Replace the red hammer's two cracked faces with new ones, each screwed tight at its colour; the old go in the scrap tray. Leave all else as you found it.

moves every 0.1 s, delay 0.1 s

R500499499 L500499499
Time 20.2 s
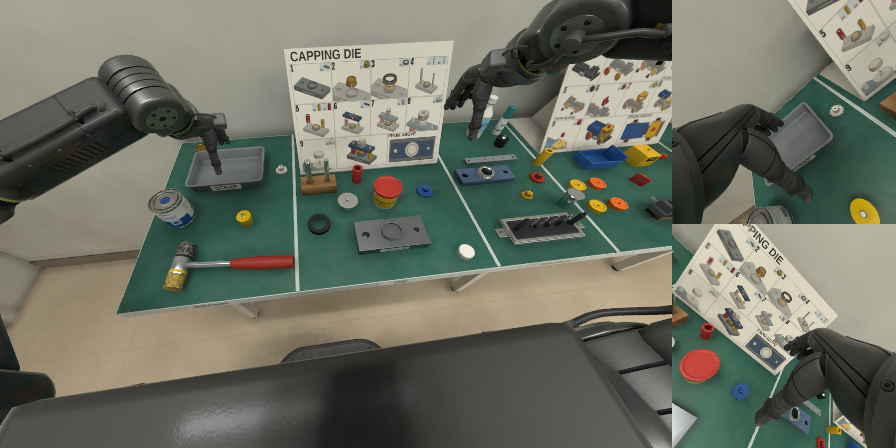C557 R557563349500600500487500599081t513490603i518589604m503589605r489590602l476588586e608507268 L436585351500600500513500401081t513510603i518411604m503411605r489410602l476412586e384553275

hold
Ri501500500r500491501l500498501
Rm501500500r500464495l502480506
Ri502500500m502500500r502446473l505455497
Rr502457456l506449473
Rl503468461
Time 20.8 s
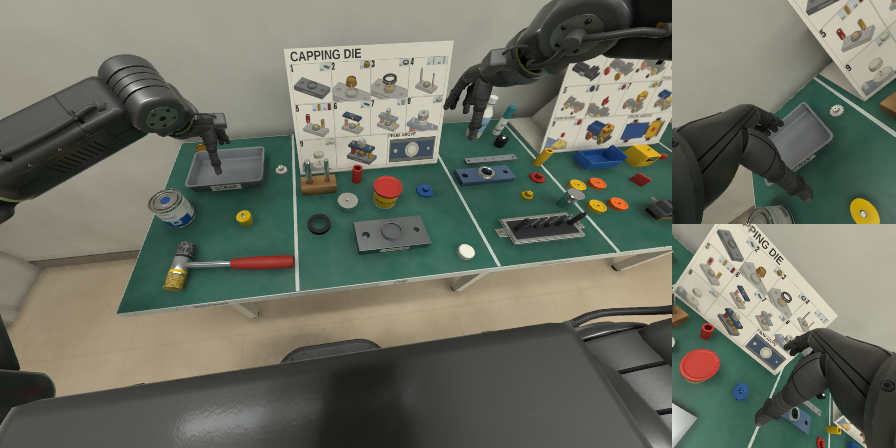C557 R557563349500600500487500599081t513490603i519589604m504589605r489553596l478565591e608507268 L436585351500600500513500401081t513510603i518411604m503411605r489410602l476412586e384553275

Rl502490471
Rl500500486
Rr500500496
Rr500500498l500500498 Lm500501500
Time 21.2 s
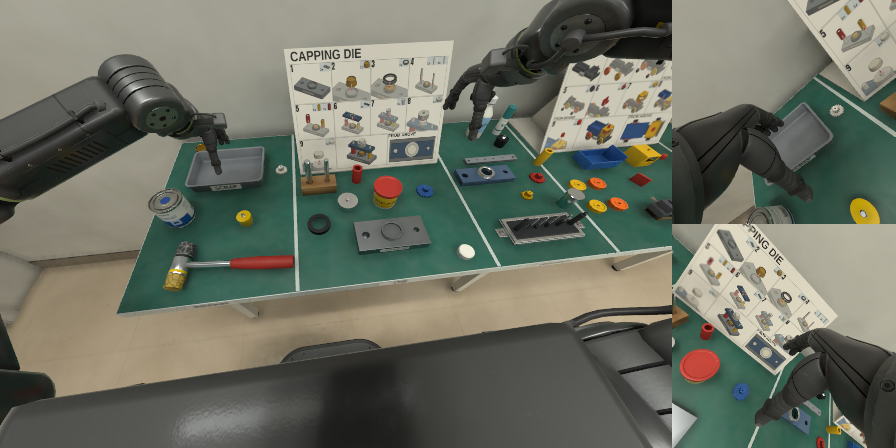C557 R557563349500600500487500599081t513489603i520589604m505589605r491533559l482533553e608507268 L436585351500600500513500401081t513510603i518411604m503411605r489410602l476412586e384553275

Rr500500498l500500499 Li498500500m500516499r500509501l500502501
Rr500500499 Li496500500m500537488r500536496l502520506
Li496500500m501547468r502554473l505545497
Li497500500m502535463r502544457l506551473
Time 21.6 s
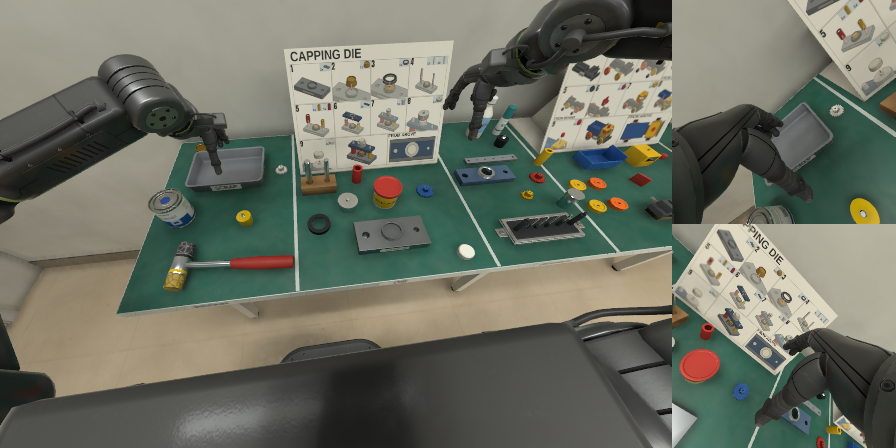C557 R557563349500600500487500599081t513489603i520589604m505589605r491533557l482533551e608507268 L436585351500600500513500401078t513510603i516411604m503429603r489423603l477418588e384553275

Rr500501499 Lr502520462l503532461
Lm501504489l502510471
Lm500501494l501500488
Lr500499496l501500495
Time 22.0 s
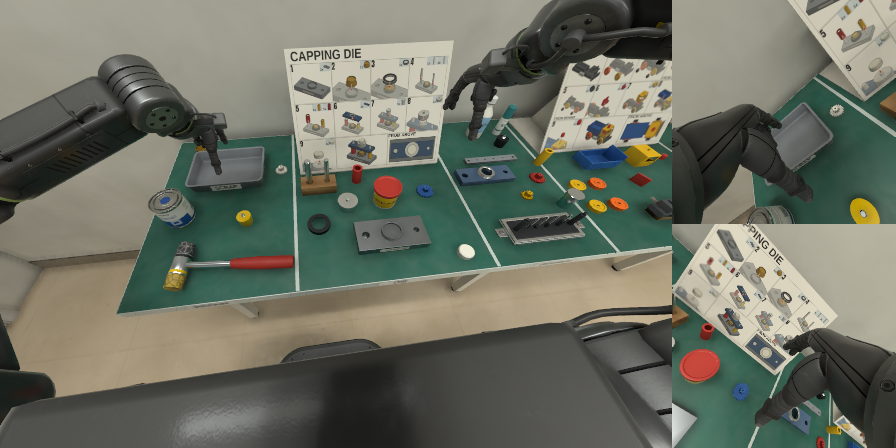C557 R557563349500600500487500599081t513489603i520589604m505589605r491534556l482533551e608507268 L436585351500600500513500401061t513511603i513411604m505463567r491467560l482467555e384553275

Lm500500497 B499504500
Lr500500498 B497514500
Lr500500499l500500499 B494528500
B492541500
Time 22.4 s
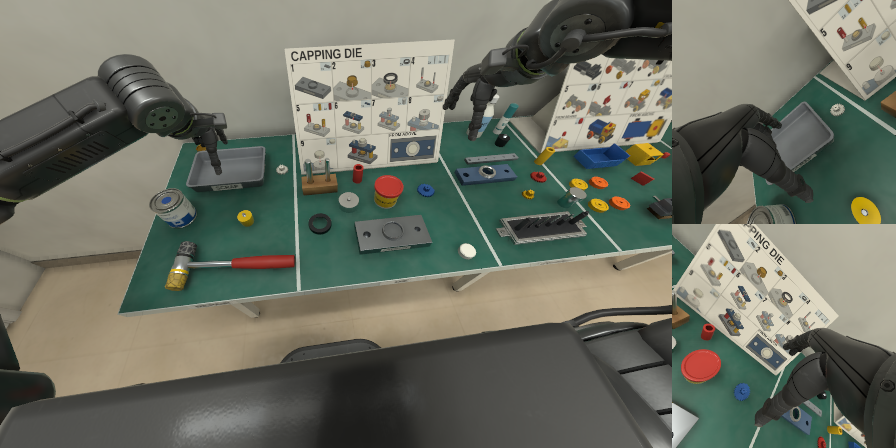C557 R556564349499600499487500599081t513489603i520589604m505589605r491534555l482533551e606507267 L435585350499600500513500401061t513511603i513411604m505464563r492466556l482467551e382553274

B490551500
B489558500
B488560500
B488558500
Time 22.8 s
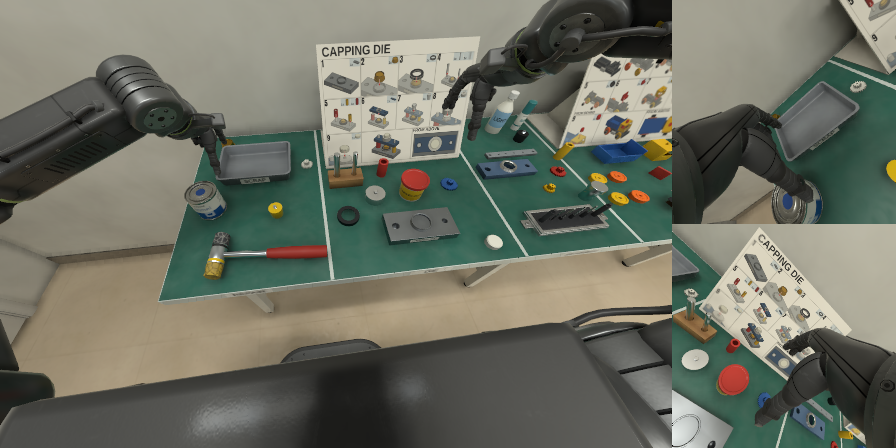C556 R552562351500600500486500599081t513489603i520589604m505589605r491534555l482533551e603506270 L430584351500600500514500401061t513511603i513411604m505464563r492466555l482467550e379552275

R501500499 B489553500
B492544500
B494532500
B496519500
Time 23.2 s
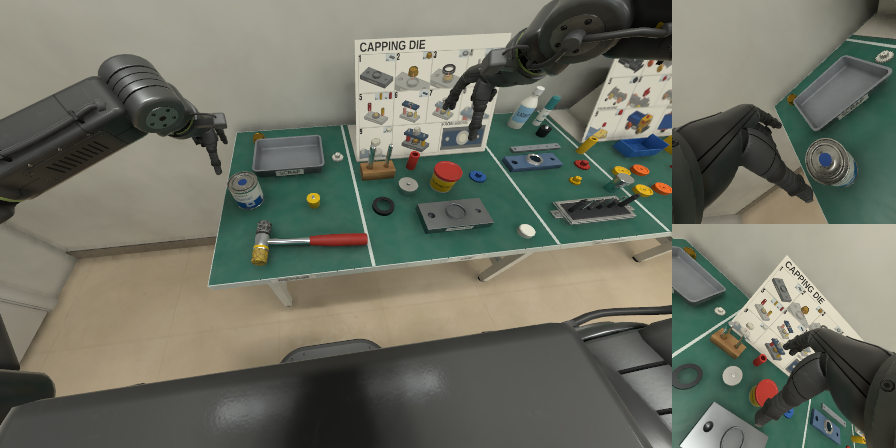C557 R553564348500600500486500599081t513489603i520589604m505589605r491534555l482533551e605508268 L431586349500600500513500401061t513511603i513411604m505464563r492466555l482467550e381554274

hold
hold
hold
hold
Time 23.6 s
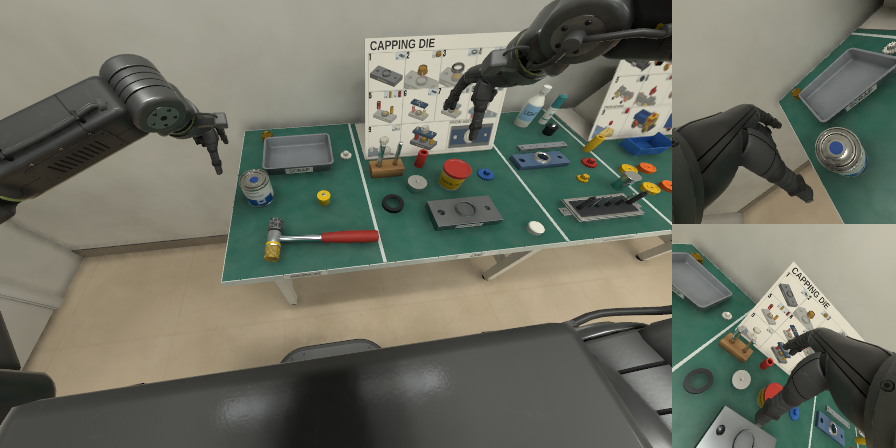C557 R561561350500600500487500599081t513489603i520589604m505589605r491534555l482533551e612505269 L440583351500600500513500401061t513511603i513411604m505464563r492466555l482467550e388551276

hold
hold
hold
hold
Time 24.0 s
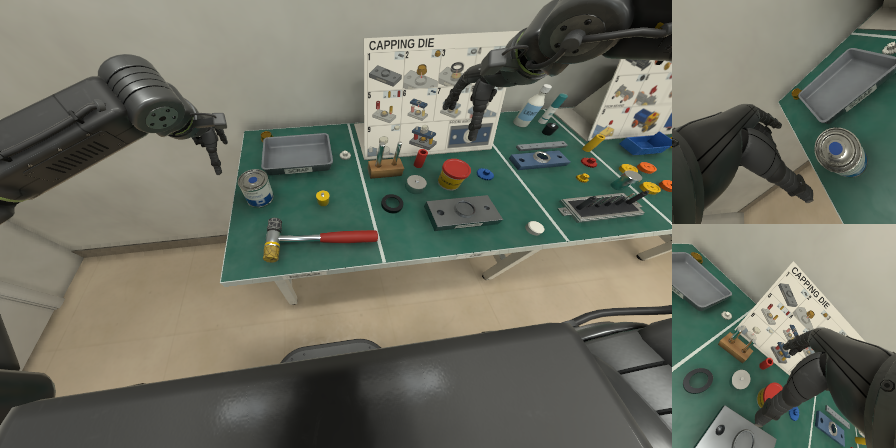C557 R560561350500600500487500599081t513489603i520589604m505589605r491534555l482533551e611505269 L439583351500600500513500401061t513511603i513411604m505464563r492466555l482467550e387551275

L499497498500504500500t500499500i500501500
L496495497500508500500t500489503i500510503m500500499r500500499l500500499e495494494
L495493496500511500500t500498500i500504501m500500499r501500500l500500499e493489490
L494491496500514500500t500496501i500504501m500499500r500500501l501500500e492486488
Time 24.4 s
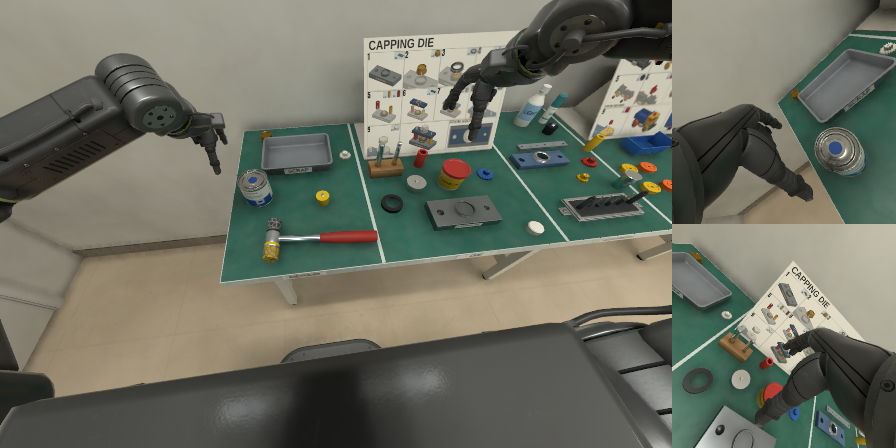C557 R560561350500600500487500599081t513489603i520589604m505589605r491534555l482533551e611505268 L438583351500600500510500400057t513508604i513414605m505464562r492466555l482467550e386551275

Re499499501 L493490495500516500500t500491502i500509502m500500499r500500499l500500499
L492490495500518500500t500501500i500498499m500500501r499500500l500500501e491493486
Re499505500 L491489495501520500500t500499500i500497499
L490486495501522500500t500492501i500505501m500500499r500500499l500500499e492494486
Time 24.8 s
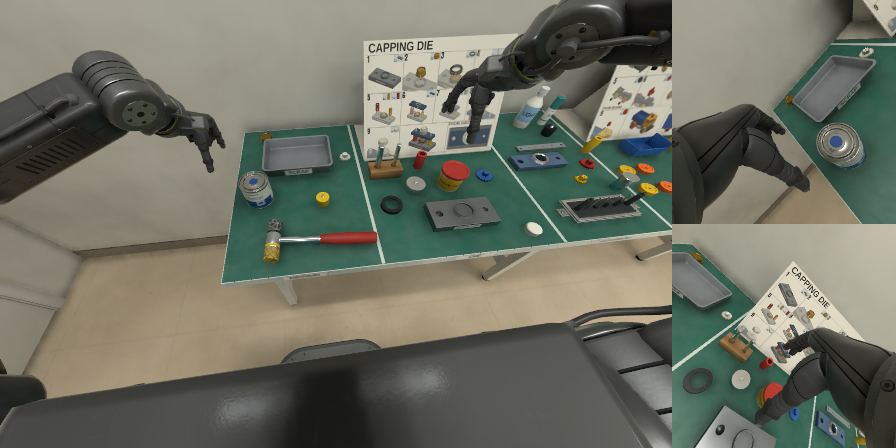C557 R560563350500600500487500599081t513489603i520589604m505589605r491534555l482533551e611506269 L436582350500600500493500400045t513501606i513423607m505463562r492466555l482467549e384549271

L490486493500523499500t500501499i500495498m500500501r500500501l501500500
L490485493500524499500t500500499i500496498m500500501l501500500
L490487493500523500500i500494498m500500501r500500501l500500501
L491488495500522500500t500498499i500497498
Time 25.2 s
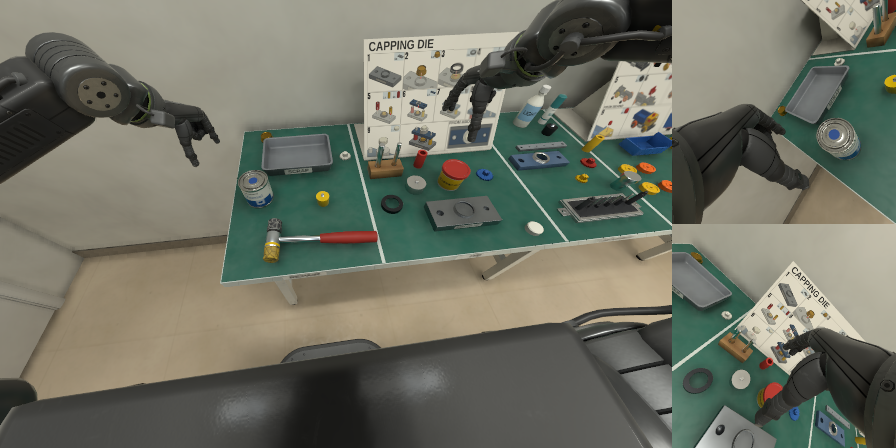C557 R560562350500600500487500599081t513489603i520589604m505589605r491534555l482533551e611505269 L433576348500600500469500405045t513501605i513423607m505463563r492467556l483467550e381547267

L492489495500519500500t500497499i500497498
L492490496500517500500t500496500i500499498
L493491496500515500500t500496500i500499499
L494492496500513500500t500481500i500514501m500500498r500500498l500500498
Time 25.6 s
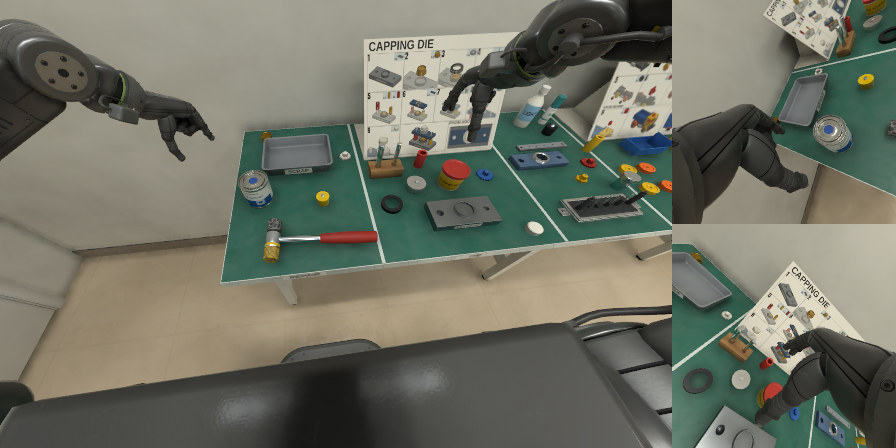C557 R560562350500600500487500599081t513489603i520589604m505589605r491534555l482533551e611505269 L431573347500600500449500414043t513498604i513422607m505463563r492467556l482467550e380547265

L496495497500509500500t500498500i500497499m500500499r500500499l501500500
Li500498499
Lt500508500i500493498m500500501r500500501l500500501
Li500500499
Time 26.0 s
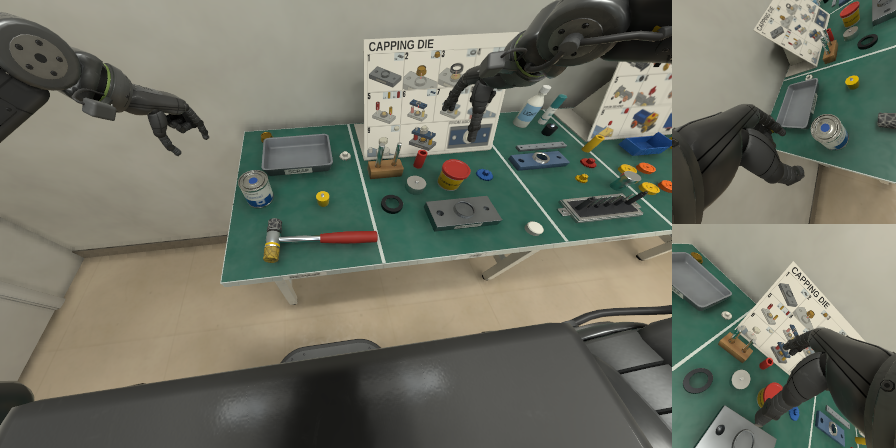C557 R560562350500600500487500599081t513489603i520589604m505589605r491534555l482533551e611505269 L429571346500600500439500421035t513491605i513424606m505463562r492467555l482467550e380547265

Lt500499500i500502500
Lt501482498i501517500m500500499r500499499l500500499
Lt500501500i500502500m500501500r500499500l501500500
Lm500500501
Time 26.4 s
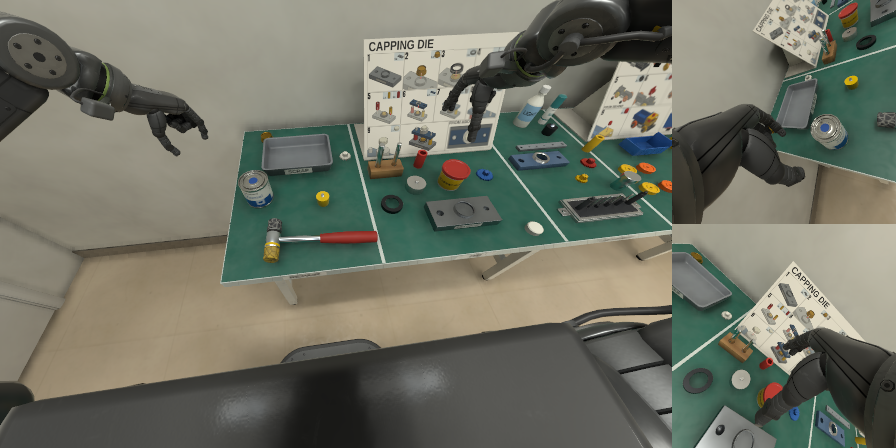C557 R560562350500600500487500599081t513489603i520589604m505589605r491534555l482533551e611505269 L429571346500600500439500421026t513486604i513432606m505463562r492466555l482467550e380547265

L500499498m500500501r500500501
hold
hold
hold
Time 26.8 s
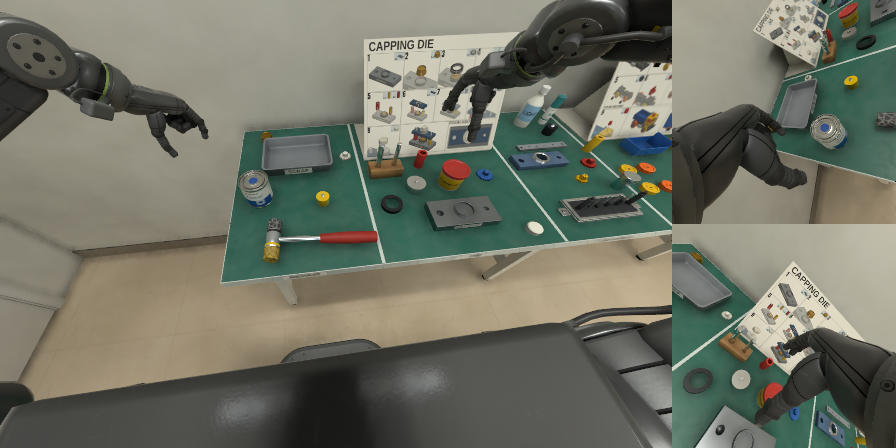C557 R560562350500600500487500599081t513489603i520589604m505589605r491534555l482533551e611505269 L429571346500600500439500421038t513495605i513426606m505464563r492466556l483467550e380547265

hold
R500499498500501502500
R499498497500503507500
R498496496499506514500e507507492
R497493494498510523500e510510487
R495490493497514533500e514514483
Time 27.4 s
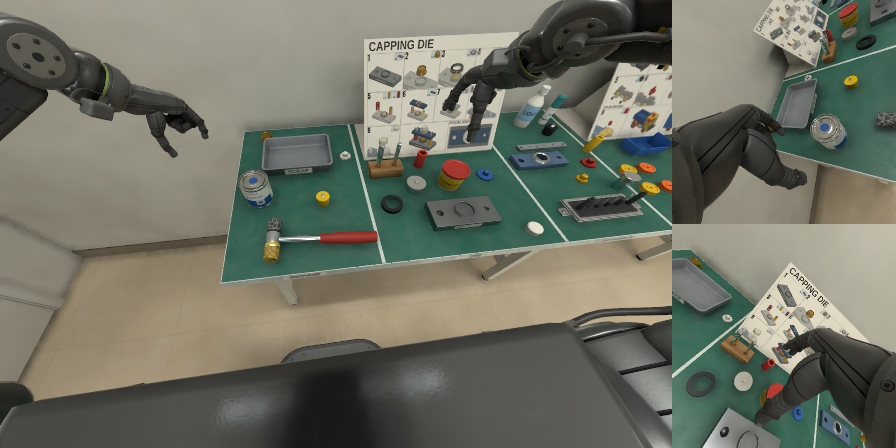C557 R560561349494600500489500599081t513489603i520589604m505589605r491534555l482533551e613506268 L429571346500600500439500421038t513496605i513426606m505464563r492466556l483467550e380547264

R492484493496518543500e519520479
R490476494494521554500e523527477
R489467496492523564500e525535477
R490457500490525574500e525543479
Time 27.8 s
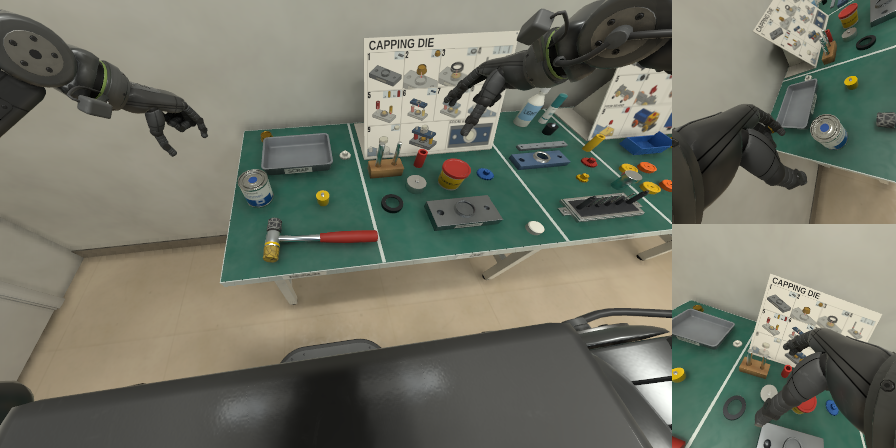C557 R556556347454589500507503600081t513489603i520589604m505589605r491534555l482533551e618511261 L429570346500600500439500421038t513496605i513426606m505464563r492466556l483467550e380547265

R493449504487525582500e524551483
R499442509482524590500
R507441514477522597500 L500499499
R513446520471519602500
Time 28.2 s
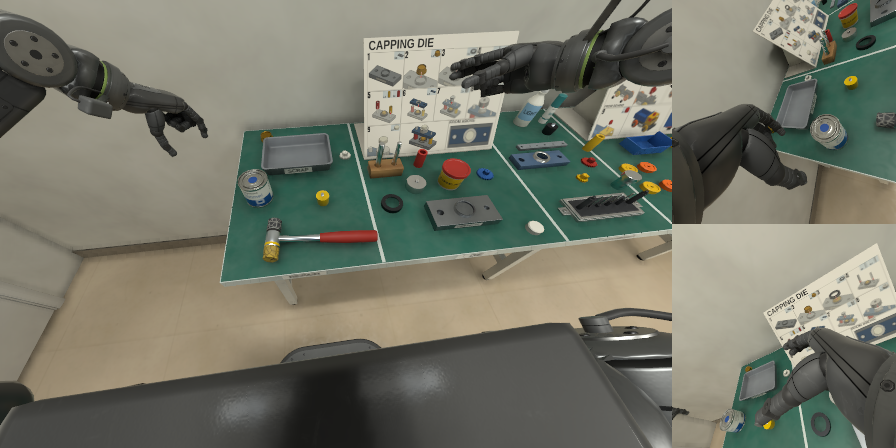C557 R552540349404525513521529593081t513489603i520589604m505589605r491534555l482533551e626526255 L429571346500600500439500421038t513496605i513426606m505464563r492466556l483467550e380547265

R515458527464514604500
R510476534456509603500
R496497539449503600500e487555550
R471518540441498593500
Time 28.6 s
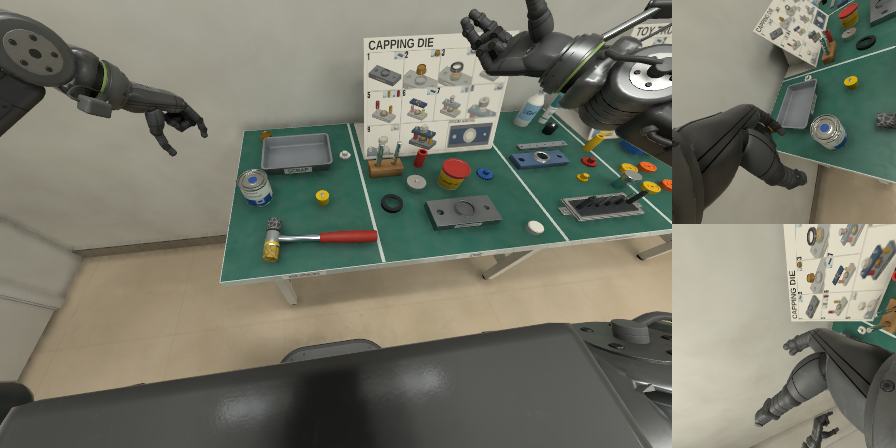C557 R557521357435435539480564574081t513489603i520589604m505589605r491534555l482533551e628546260 L429570346500600500439500421038t513496605i513426606m505464563r492466556l483467550e380547265

R440538535433493583500e468530572
R407557526424488572500e456515581
R379570514418484560500e444500586
R360576497415483547500e431489587
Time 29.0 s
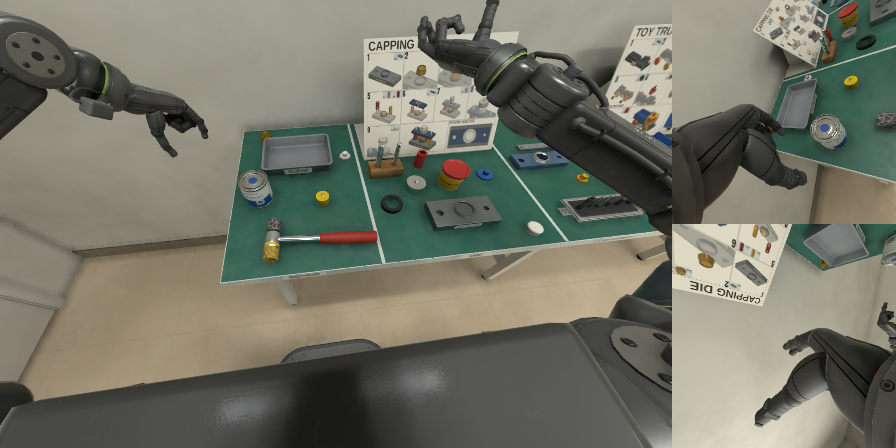C557 R546531371499446584417548529081t513489603i520589604m505589605r491534555l482533551e620559280 L429571346500600500439500421038t513496605i513426606m505464563r492466556l483467550e380547265

R354576477416484533500e421479581 Le500498500
R358571456419487520500e414470570
R371563437425491508500e411462557
R390556424431496497500e410457544 Le500499501
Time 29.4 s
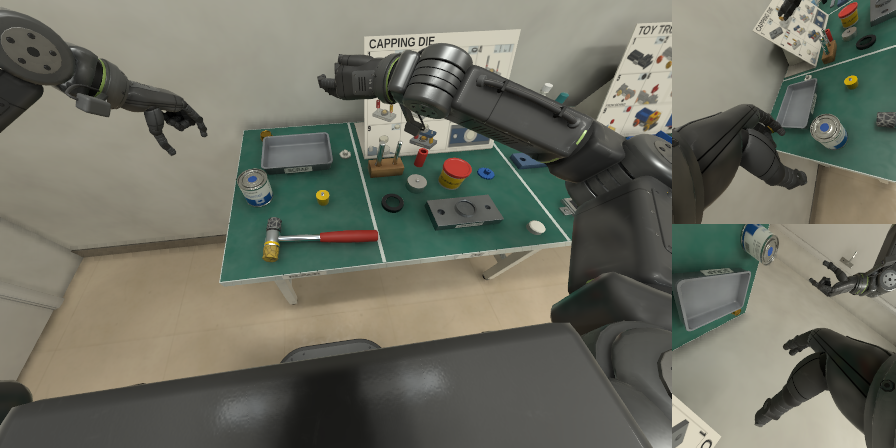C557 R503558368490531594401509487081t513489603i520589604m505589605r491534555l482533551e598556304 L430571346500600500438500422038t513496605i513426606m505464563r492466556l483467550e380547265

R410550417438500489500e412455531
R431544417446505482500e415456519
R449536422454509478500e421458509 Le501502502
R465529429463511476500e428461501
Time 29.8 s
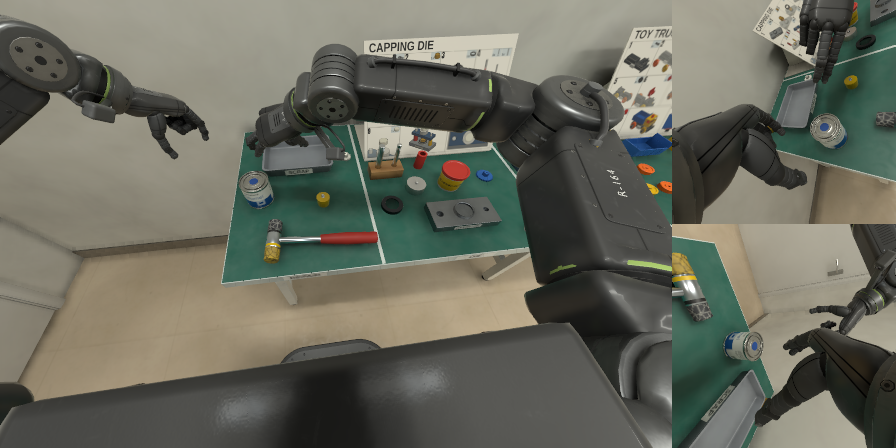C557 R471577344492585551402503480081t513489603i520589604m505589605r491534555l482533551e570543318 L429572345500600500439500421038t513496605i513426606m505464563r492466556l483467550e380548264

R476523438470513476500e437466495
R485518448477513478500e446471492
R491514458483512480500e455477490
R495510468488510484500e464482491
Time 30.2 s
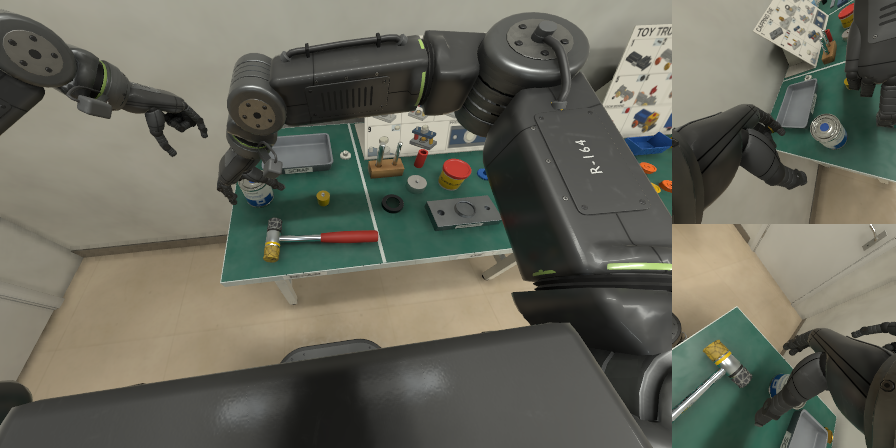C557 R462585322521596516403523489081t513489603i520589604m505589605r491534555l482533551e549530318 L429571345500600500439500421038t513496605i513426606m505464563r492466556l483467550e381546264

R497507477492508488500
R499504485495506492500
hold
hold
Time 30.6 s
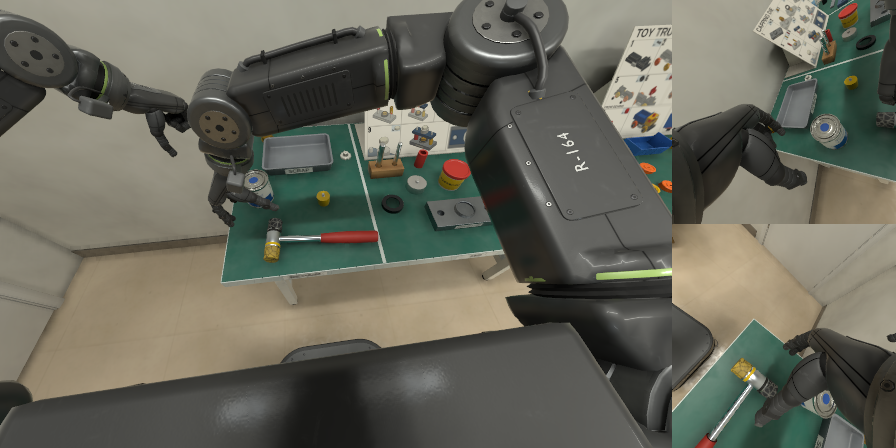C557 R461588313536593503407536495081t513489603i520589604m505589605r491534555l482533551e540525315 L429571345500600500439500421038t513496605i513426606m505464563r492466556l483467550e381546264

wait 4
R501499499
R502498498
hold
hold
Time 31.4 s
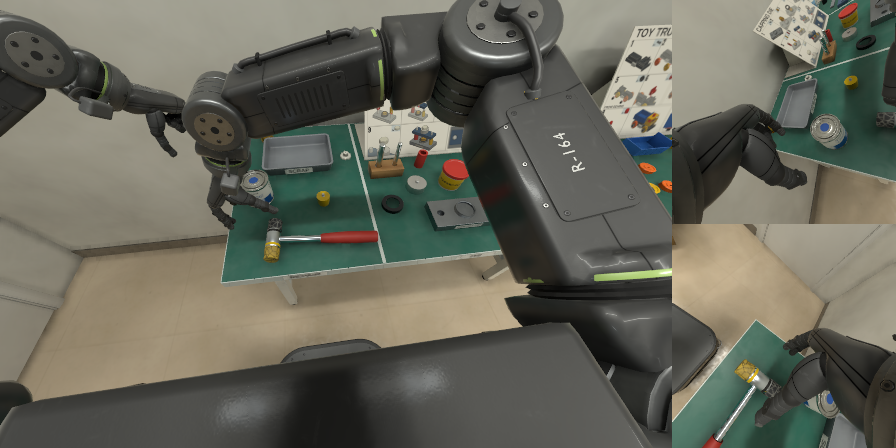C557 R461588313538593502408538496081t513489603i520589604m505589605r491534555l482533551e539525315 L429571345500600500439500421038t513496605i513426606m505464563r492466556l483467550e381546264

hold
R501500499i500499500
R501505499t500505501i500492501m500495500
R502510499t500507501i500490501m500492500e499503500
R502515500t500508501i500493501m500488500
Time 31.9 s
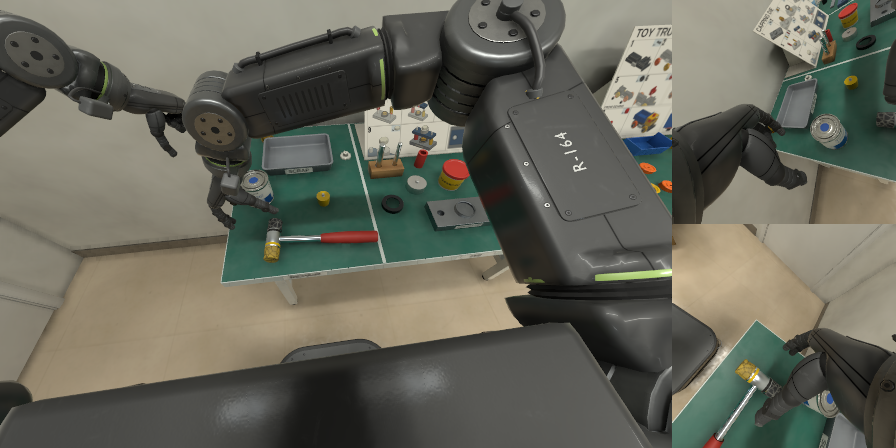C557 R461589312538593502408538496081t513491604i520586605m505588605r491534555l482533551e539525315 L429571345500600500439500421038t513496605i513426606m505464563r492466556l483467550e381546264

R502519500t500508500i500495500m500488500
R502523500t500510500i500496500m500495500
R502527500t500505500i500496500m500495500
R503529500t500506500i500496500m500496500
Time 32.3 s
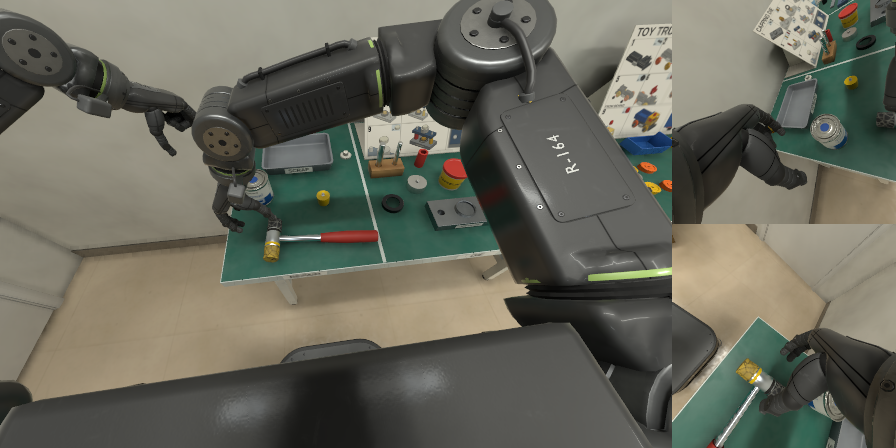C557 R461594313538593501408538496062t513502604i520577605m505575605r491534555l482533551e539527316 L429570345500600500439500421038t513496605i513426606m505464563r492466556l483467550e381546264

R502529500t500504500i500496500m500495500
R503528500t500504500i500496500e497512503
R503525500500501501500t500505500i500498500m500497500l501500499
R503522499t500515499i500493500m500493499r500500498l501500498
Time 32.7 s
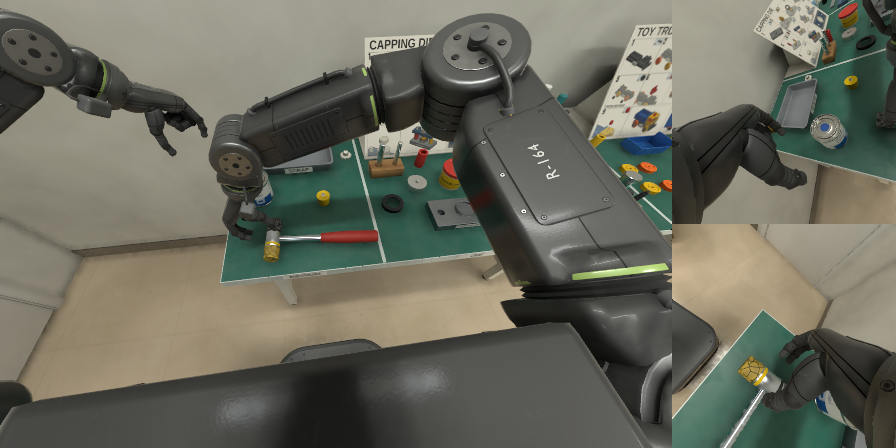C557 R462603313538592501408538495052t513507604i520572605m505571605r491534555l482533551e538531317 L429570345500600500439500421038t513496605i513426606m505464563r492466556l483467550e381546264

R502518499t499500500i500499500m500501500r500499500l501500500
R502512499t500496500m500502500
Rr500500501l500500501
hold
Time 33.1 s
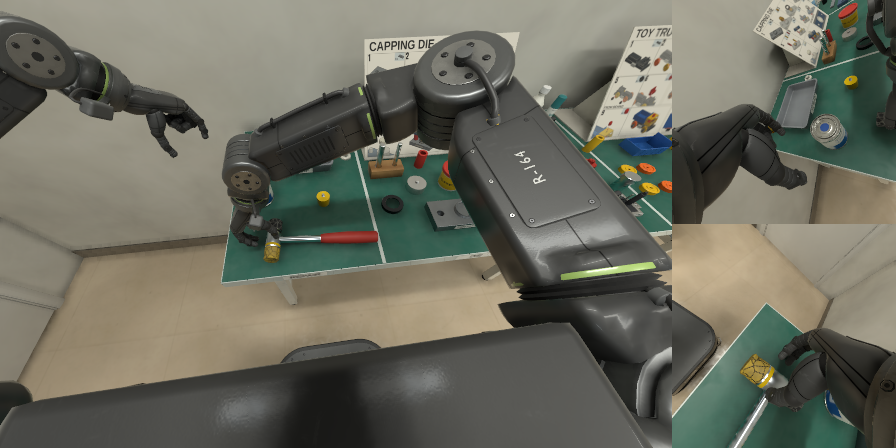C557 R462610313537593501407537496045t512512604i520569606m505569605r491533555l482532550e537535317 L429571345500600500439500421038t513496605i513426606m505464563r492466556l483467550e381546264

hold
hold
R501501500t500501500i500499500m500499500
R502503500
R503505499
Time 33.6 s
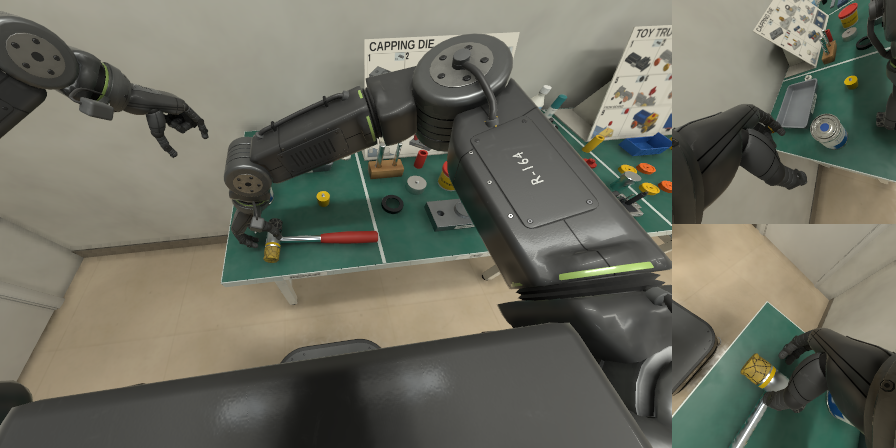C557 R462611313537593501407537496048t513509604i520570605m505570605r491534556l482532550e537535317 L429571345500600500439500421038t513496605i513426606m505464563r492466556l483467550e381546264

R504506499501500500500
R504506499
R504506499
R504507499
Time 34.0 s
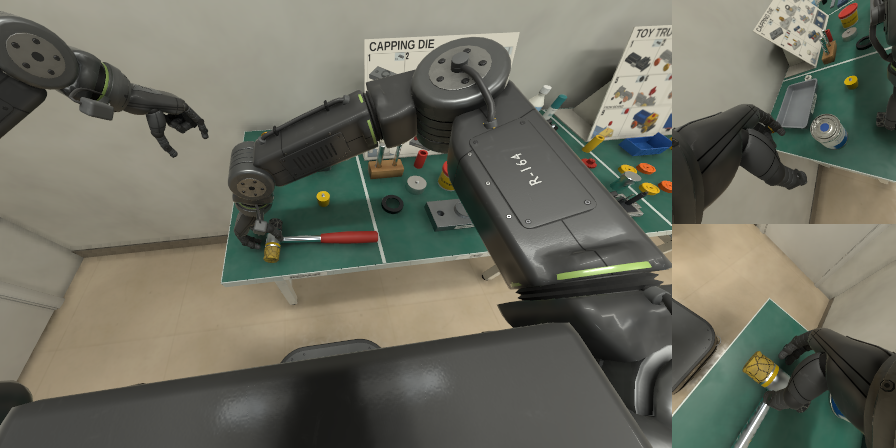C557 R463613313537593502407538496047t513509604i520569605m505569605r491534556l482532550e538536318 L429571345500600500439500421038t513496605i513426606m505464563r492466556l483467550e381546264

R504507499t500501500i500499500
R504507499
R503506499
hold
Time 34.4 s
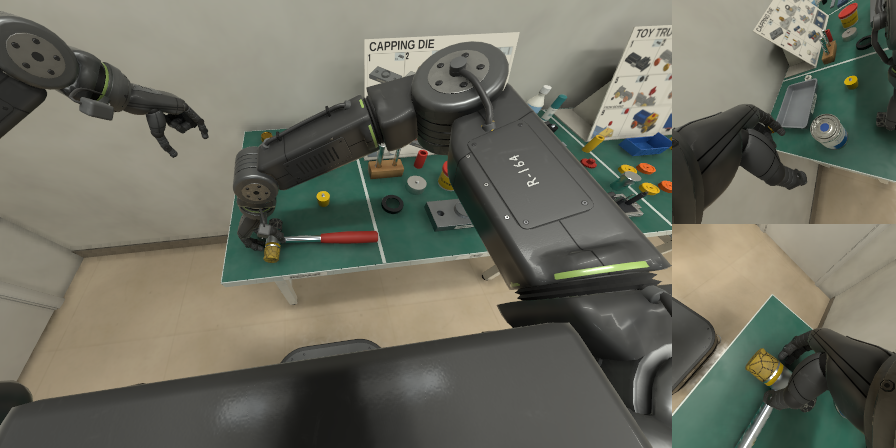C557 R464615313537593502407538497046t513510604i520569606m505569605r491534556l482532550e538537318 L429571345500600500439500421038t513496605i513426606m505464563r492466556l483467550e381546264

hold
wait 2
Rt500504500i500496500m500496500
Rt500505500i500495500m500495500
Rt500505500i500495500m500495500
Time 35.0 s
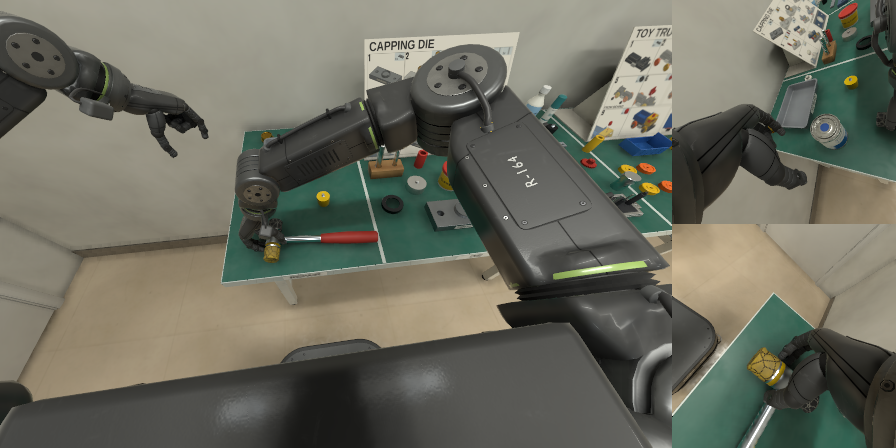C557 R464616313537593502407538497045t513511604i520568606m505568605r491534556l482532550e538538318 L429571345500600500439500421038t513496605i513426606m505464563r492466556l483467550e381546264

Rt500504500i500495500m500495500
Rt500504500i500494500m500495500
Rt500504500i500494500m500495500
Rt500504500i500499500m500495500
